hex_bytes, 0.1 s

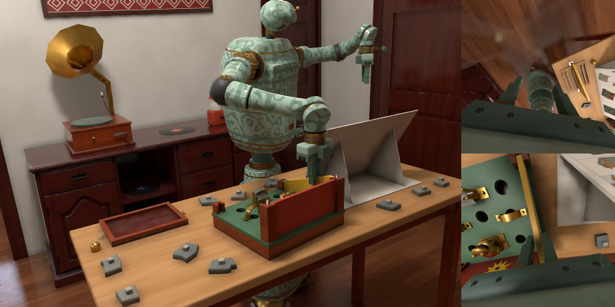R 231 433 1120, 1 100 1, 81 -1 59, 17. L 614 232 1841, 0 100 0, -17 0 -99, 62. Base. Camera 555, -2 29 96, 100 6 0

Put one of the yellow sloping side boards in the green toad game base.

800800800800800800BFF8008008008008008006F8800800800
